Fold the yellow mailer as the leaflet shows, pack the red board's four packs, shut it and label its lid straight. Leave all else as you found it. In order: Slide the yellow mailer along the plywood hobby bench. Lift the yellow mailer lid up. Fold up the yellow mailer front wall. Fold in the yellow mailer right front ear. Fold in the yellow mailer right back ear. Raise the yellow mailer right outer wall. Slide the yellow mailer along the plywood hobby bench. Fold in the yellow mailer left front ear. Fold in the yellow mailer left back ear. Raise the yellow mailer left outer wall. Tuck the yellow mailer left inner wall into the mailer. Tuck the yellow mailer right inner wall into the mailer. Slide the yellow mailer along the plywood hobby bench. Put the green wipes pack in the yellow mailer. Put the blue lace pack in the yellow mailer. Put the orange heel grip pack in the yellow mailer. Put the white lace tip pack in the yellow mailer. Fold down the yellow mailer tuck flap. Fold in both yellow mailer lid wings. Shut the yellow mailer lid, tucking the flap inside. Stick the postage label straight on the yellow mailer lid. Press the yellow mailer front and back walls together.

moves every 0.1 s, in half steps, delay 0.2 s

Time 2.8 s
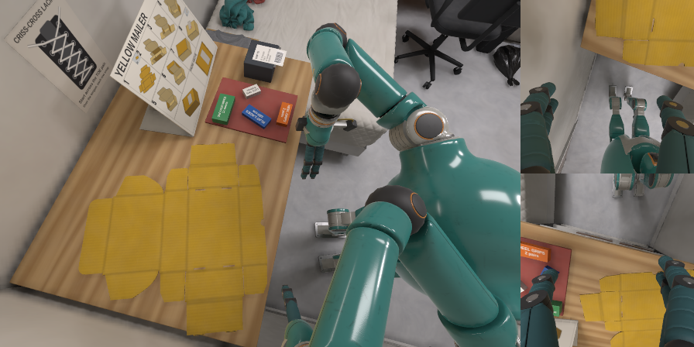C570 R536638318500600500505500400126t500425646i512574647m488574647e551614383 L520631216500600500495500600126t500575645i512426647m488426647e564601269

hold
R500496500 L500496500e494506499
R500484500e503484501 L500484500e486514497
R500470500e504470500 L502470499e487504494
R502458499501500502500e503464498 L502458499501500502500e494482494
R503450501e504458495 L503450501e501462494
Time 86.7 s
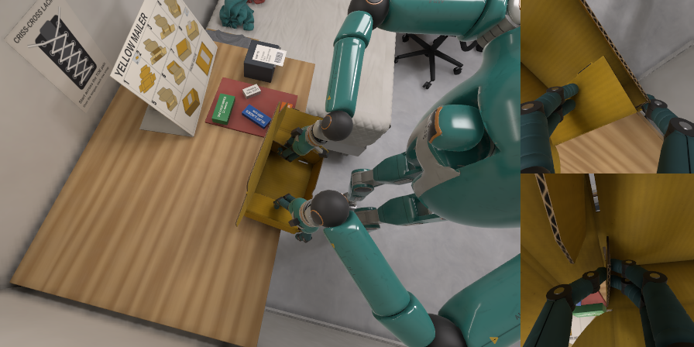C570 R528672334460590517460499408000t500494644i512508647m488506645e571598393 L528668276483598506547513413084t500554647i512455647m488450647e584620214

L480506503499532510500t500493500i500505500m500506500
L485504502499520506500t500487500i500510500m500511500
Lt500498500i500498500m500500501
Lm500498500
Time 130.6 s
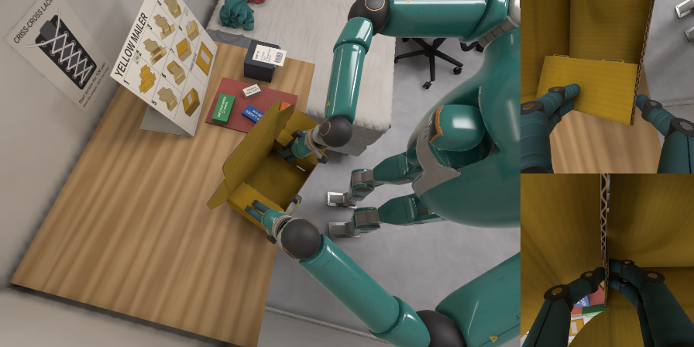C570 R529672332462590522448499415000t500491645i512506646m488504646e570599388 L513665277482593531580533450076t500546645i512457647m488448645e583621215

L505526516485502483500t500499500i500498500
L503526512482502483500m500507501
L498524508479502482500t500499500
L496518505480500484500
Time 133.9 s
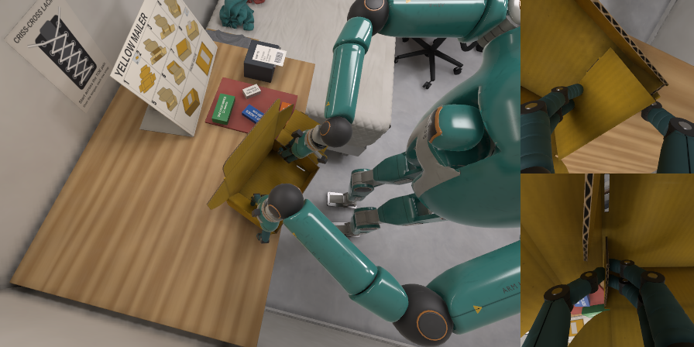C570 R529672332462590522448499415000t500491645i512506646m488504646e570599388 L507673277481598499509501400072t500545646i512462647m488449647e574614227

L490506504504528495500i500504499m500509500
L489508505504532495500t500496499i500505499m500508500
L490508506504534495500t500496499i500505499m500508500
L492506505502534496500t500495499i500505500m500507500
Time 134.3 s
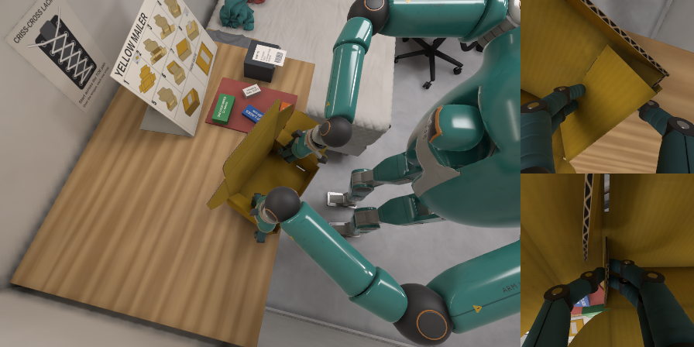C570 R529672332462590522448499415000t500491645i512506646m488504646e570599388 L506674277483598504494503400064t500541646i512465646m488455646e574614227

L492506505503534498500t500495500i500506500m500506500
L490508506505534497500t500496500i500506500m500505500
L490508506504534495500t500496500i500506500m500505500
L490508506504534495500t500496500i500506500m500505500
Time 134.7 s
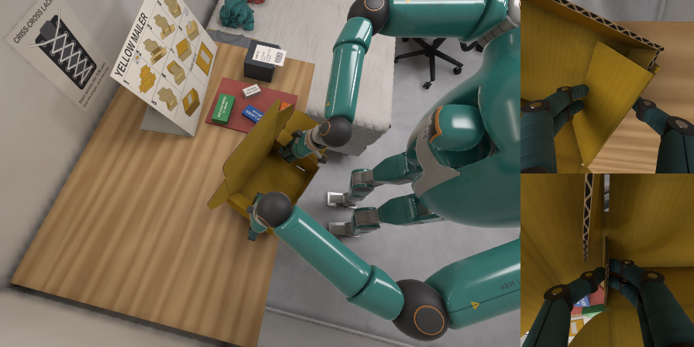C570 R529672332462590522448499415000t500491645i512506646m488504646e570599388 L504674279487599510469506405053t500535645i512469646m488462646e573614229

L488510503507532496500t500496500i500506500
L486514497514528496500t500496500i500507500m500504500
L485514491517520497500
L489512493512510500500
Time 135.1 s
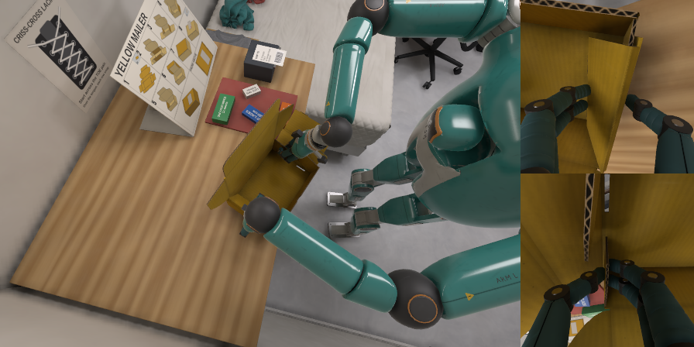C570 R529672332462590522448499415000t500491645i512506646m488504646e570599388 L503676280494598518446512416044t500531645i512472646m488467647e571614233

L492510495t500498500i500509499m500502500
Lt500497499m500502499
Lt500497499i500510498m500503499
Lt500497499i500511498m500503499
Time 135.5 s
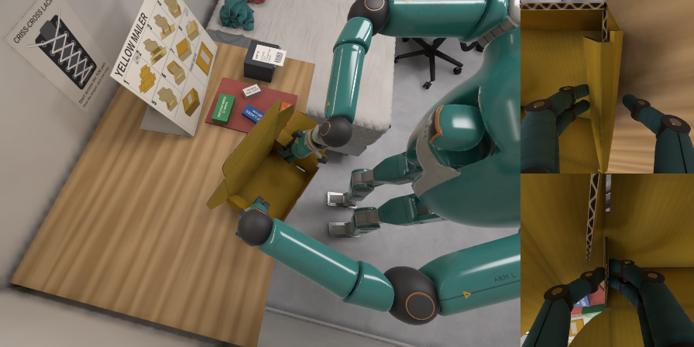C570 R529672332462590522448499415000t500491645i512506646m488504646e570599388 L502676280497597526441519422040t500528645i512471647m488470646e571615234

Lt500497499i500511498
Lt500497499i500512498m500503499
Lt500494499i500515498m500507499
Lt500494499i500516497m500507499
Lt500494499i500516497m500507499
Lt500492498i500516497m500507499
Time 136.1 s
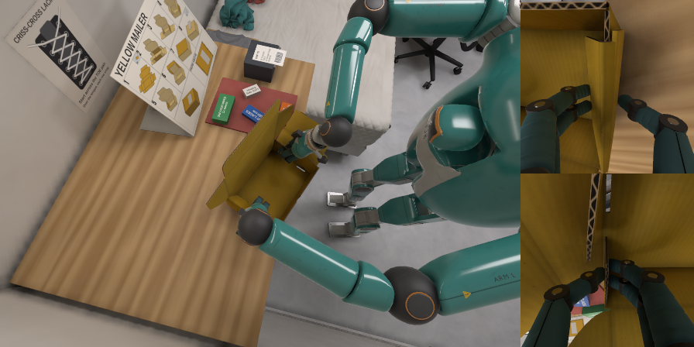C570 R529672332462590522448499415000t500491644i512506646m488504646e570599388 L502677280497596526441519422031t500522643i512474646m488474645e571615234

Lt500492498i500517497m500507499
Lt500491497i500517496m500508498
Lt500491497i500518495
Lt500490497i500518495m500508498
